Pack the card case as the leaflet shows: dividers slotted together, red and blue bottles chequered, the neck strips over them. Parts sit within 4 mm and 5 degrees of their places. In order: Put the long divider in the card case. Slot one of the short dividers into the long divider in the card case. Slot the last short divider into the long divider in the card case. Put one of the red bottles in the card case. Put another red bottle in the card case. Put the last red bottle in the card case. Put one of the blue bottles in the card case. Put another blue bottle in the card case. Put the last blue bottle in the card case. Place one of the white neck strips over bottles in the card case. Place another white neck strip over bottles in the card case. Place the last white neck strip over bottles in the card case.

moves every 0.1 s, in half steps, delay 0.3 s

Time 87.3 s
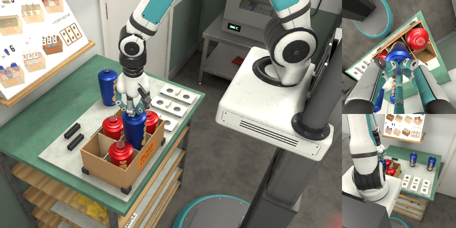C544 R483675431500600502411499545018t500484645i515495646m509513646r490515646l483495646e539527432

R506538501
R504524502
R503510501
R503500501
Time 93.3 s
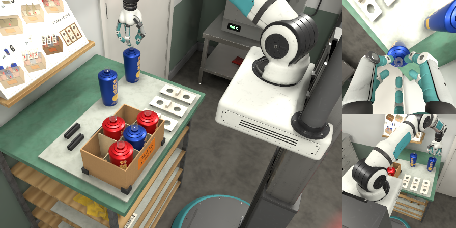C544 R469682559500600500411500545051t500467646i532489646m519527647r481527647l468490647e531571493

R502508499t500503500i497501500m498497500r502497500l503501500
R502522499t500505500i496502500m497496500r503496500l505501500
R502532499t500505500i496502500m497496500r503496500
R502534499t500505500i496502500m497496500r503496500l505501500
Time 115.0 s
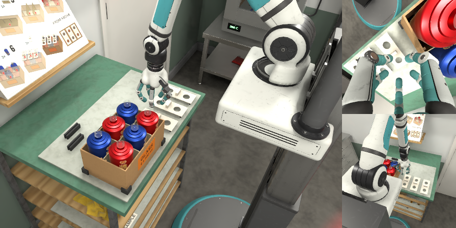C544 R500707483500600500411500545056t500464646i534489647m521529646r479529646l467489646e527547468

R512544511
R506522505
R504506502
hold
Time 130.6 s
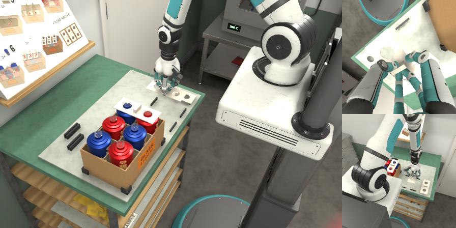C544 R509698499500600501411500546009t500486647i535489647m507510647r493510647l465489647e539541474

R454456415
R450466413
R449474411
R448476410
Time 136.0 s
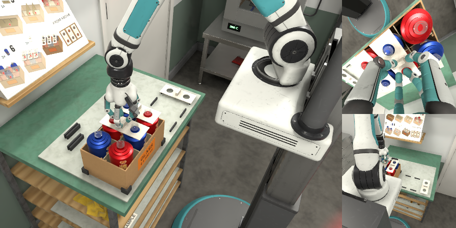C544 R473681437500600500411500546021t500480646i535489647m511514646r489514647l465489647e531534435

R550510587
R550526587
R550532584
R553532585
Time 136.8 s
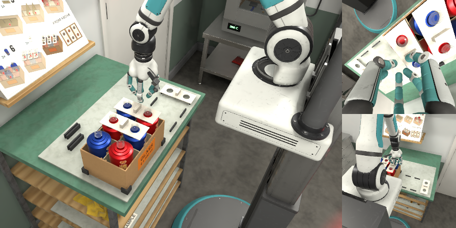C544 R491683470500600499411501546021t500480646i535489647m511514646r489514647l465489647e538531453

R550538584
R548542581
R545546580
R544550579
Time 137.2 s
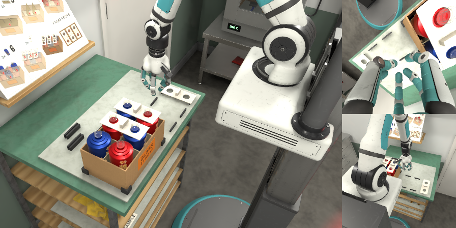C544 R502691489500600499411501546021t500480646i535489647m511514646r489514647l465489647e538536466

R545554576
R545556573
R545558573
R543556573
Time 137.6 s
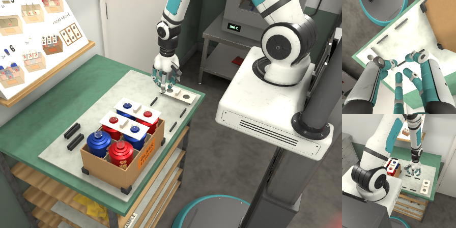C544 R512702507500600499411501546021t500480646i535489647m511514646r489514647l465489647e539545481

R539552568
R536546560
R530538547
R524526535
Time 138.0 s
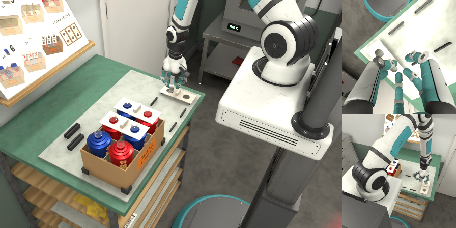C544 R521715523500600499411501546021t500480646i535489647m511514646r489514647l465489647e542557494

R512512518
hold
hold
R501498497
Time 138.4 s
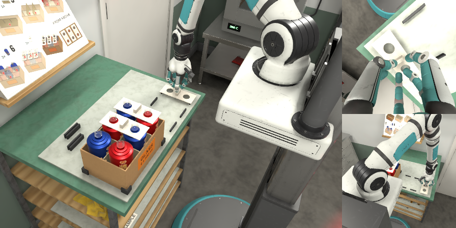C544 R526722531500600499411501546021t500480646i535489647m511514646r489514647l465489647e545564501

hold
hold
R501498497
hold
R501498497
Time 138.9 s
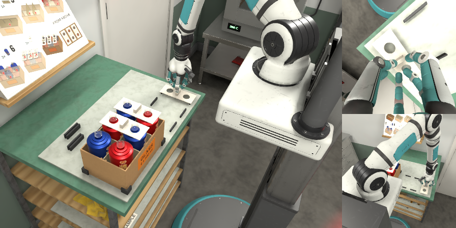C544 R526722531500600500411501546021t500480646i535489647m511514646r489514647l465489647e545564500

hold
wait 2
R502512499
R502526499
R502532499
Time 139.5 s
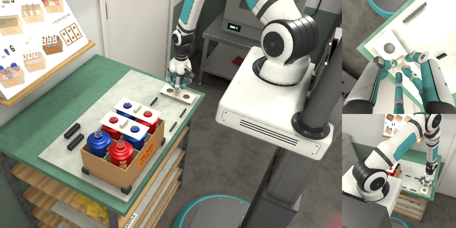C544 R525722531501600500411501546021t500480646i535489647m511514646r489514647l465489647e545564500

R501528497
R501522497
R502514499
R502506499
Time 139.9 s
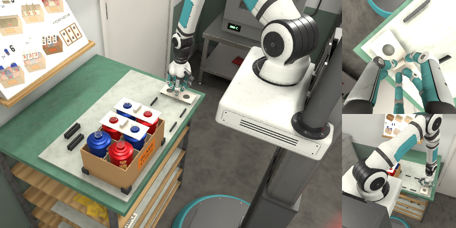C544 R525728531501600500411501546021t500480646i535489647m511514646r489514647l465489647e544570502

hold
R502498499
hold
Rt500506500m497497500r503497500
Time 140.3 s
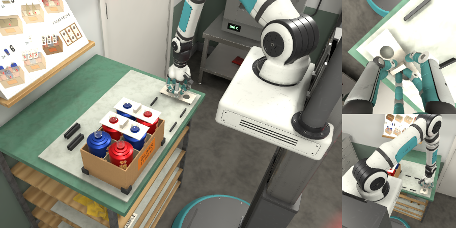C544 R525730531501600500411501546021t500480646i535489647m511514646r489514647l465489647e543571503

hold
Rm497497500r503497500
Rm497496499r503495498
Rm497495499r504495498
Rt500502500m497495498r504494497
Rt500503499m496494497r504494497
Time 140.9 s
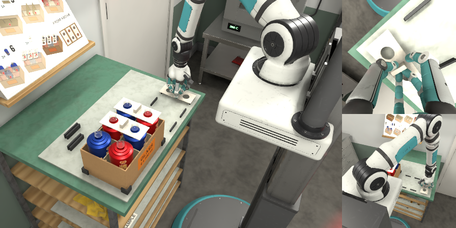C544 R525730531500600500411501546013t500485647i535489647m508512647r492512647l465489647e543571503

Rm496494497r504494497
Rt500505497
Rt500507496
hold
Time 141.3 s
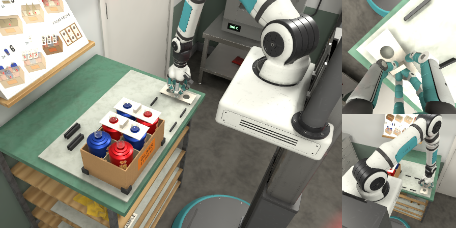C544 R525730531501600500411501546009t500484648i535489647m507509646r493508646l465489647e543571503

hold
R501482497
R498464494
R498446489
R495432486
R490418478
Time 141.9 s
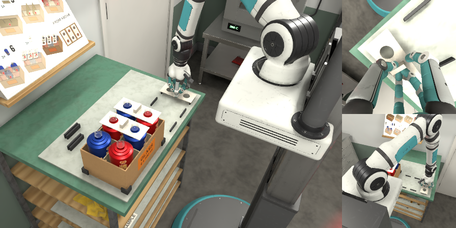C544 R525727531500600500411500546009t500485647i535489647m507509647r493509646l465489647e544568502

R483408465
R476410454
R470418443
R465430432
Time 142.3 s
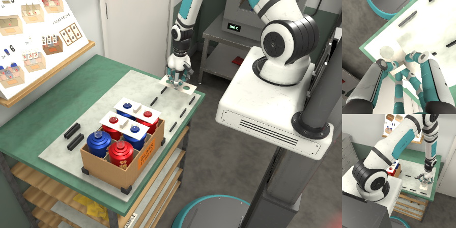C544 R522709526500600500411500546009t500485647i535489647m507509647r493509646l465489647e545553493

R458442425
R456454418
R456464414
R453472411
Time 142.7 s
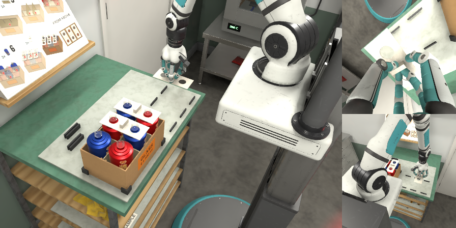C544 R514694511500600501411500546009t500485647i535489647m507509647r493509646l465489647e545539479

R451476410
R452476412499500503500
R453476411
R453476411
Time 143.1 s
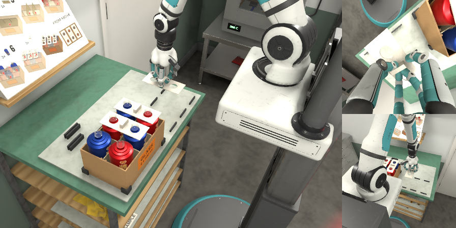C544 R504687492501600501411500546009t500485647i535489647m507509647r493509646l465489647e541533465

R452476412
R452476412
R452474412
R452474412
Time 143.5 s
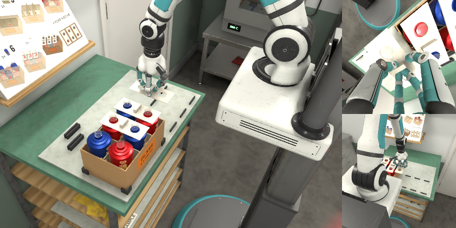C544 R493682471500600501411499546009t500485647i535489647m507509647r493509646l465489647e539530452

R452478412
R452482412
R452488412
R452498412
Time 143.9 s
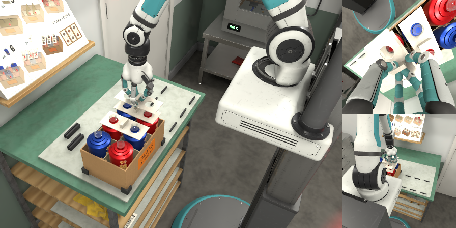C544 R482677451500600501411499546009t500485647i535489647m507509647r493509646l465489647e537529441

R453506414
R457516420
R463522428
R472522444
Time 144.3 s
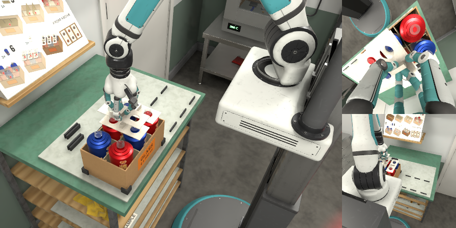C544 R471676431500600501411500546009t500485647i535489647m507509647r493509646l465489647e532532432

R480518460
R492510481
R499502496
hold
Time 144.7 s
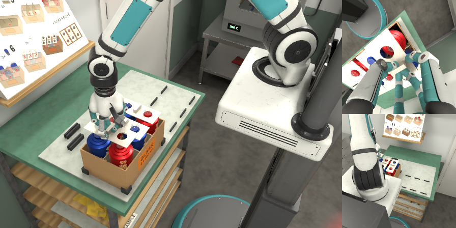C544 R463681418500600501411500546009t500485647i535489647m507509647r493509646l465489647e526538425

hold
hold
R504498502
R505498504
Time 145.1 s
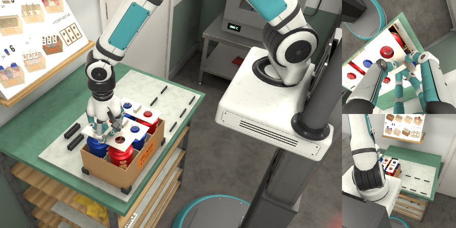C544 R463682417500600500411500546009t500485647i535489647m507509647r494509646l465489647e526539425

hold
hold
hold
R501502502497500499500
R502506503
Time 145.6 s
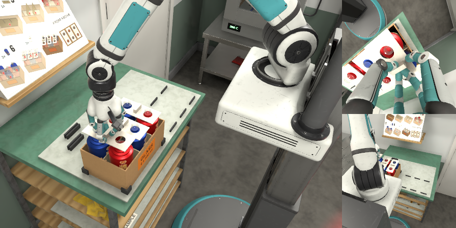C544 R463682418500600500411500546009t500485647i535489647m507509647r494509646l465489647e526538425

R502512503
R503516501
R503522501
R503524501
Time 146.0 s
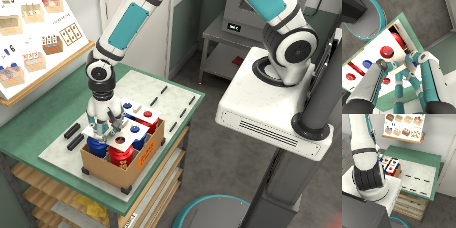C544 R463684418500600499411501546009t500485647i535489647m507509647r494509646l465489647e525540425

R503520501
R504516502
hold
R503500501
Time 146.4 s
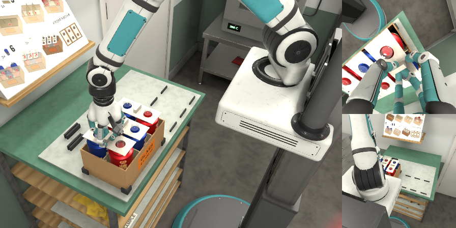C544 R463689418500600499411501546009t500485647i535489647m507509647r494509646l465489647e522543425

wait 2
Rt500494499m502503500r498503500
hold
Rt500494499m502503500r498503500
Rt500496500m502503500r498503500
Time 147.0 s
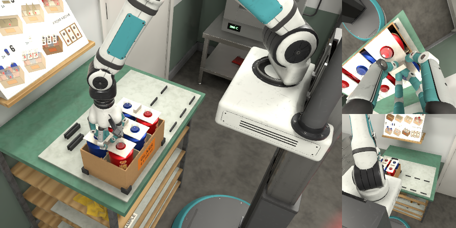C544 R463690418500600499411500546009t500485647i535489647m507509647r493509646l465489647e521544425

Rt500499501m502504500r497504500
Rt500501501
Rt500503501
hold
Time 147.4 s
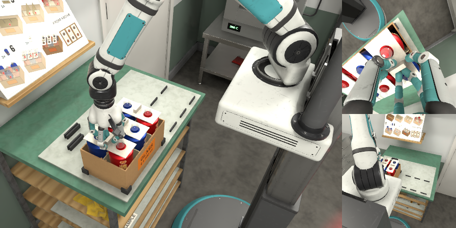C544 R463690418500600499411500546019t500478646i535489647m509512646r491512646l465489647e521544425

Rt500501500
hold
hold
R502472503t500493500i491503500m505507501r495507501l510503500
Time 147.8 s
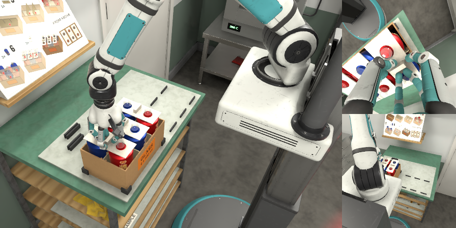C544 R463690418500600499411500546022t500480647i535489647m511515646r489515646l465489647e521544425

R503444505t500490500i494502500m507510500r493510500l506502500
R513424505t500488500i499500500m508511500r492511500l501501500
R525418507t500488500i506498500m508510500r493510500l494498500
R533422509502500499500t500489499i509497499m507510500r493510500l491497499
R538432510t500489500i511497500m507510500r493510500l490496500
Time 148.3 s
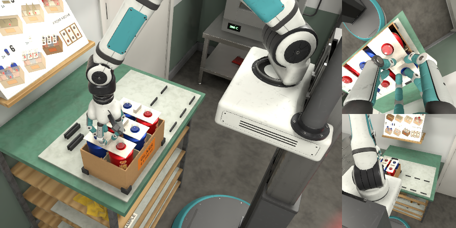C544 R463682418500600499411500546038t500472647i529491647m515521647r484521646l471490647e527537426

R536446510t500489500i511496500m507510500r493510500l489496500
R530460508t500491500i509497500m506508500r494508500l491497500
R521480505
hold
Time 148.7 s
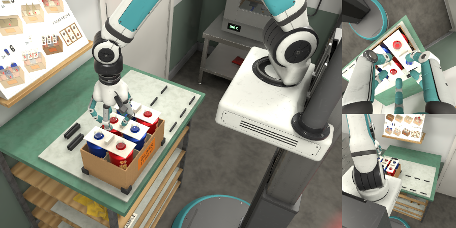C544 R470666420500600500411500546067t500458647i539487647m524533647r476533646l461487647e540527428

R503498501
Rl499500500
hold
hold
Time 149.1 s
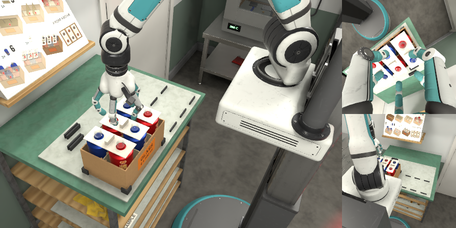C544 R473663421500600500411500546082t500451647i546485647m529539647r471539646l454485647e542525428

hold
hold
hold
hold
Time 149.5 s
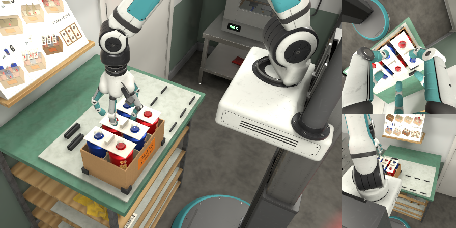C544 R473663421500600500411500546082t500451647i546485647m529540647r471540646l454485647e542525428

hold
hold
hold
hold
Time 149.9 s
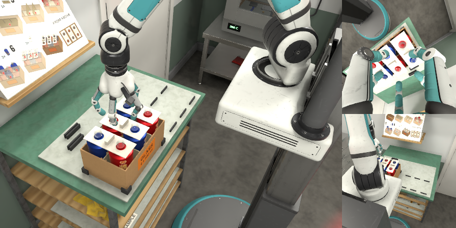C544 R473663421500600500411500546082t500451647i546485647m529540647r471540646l454485647e542525428

done
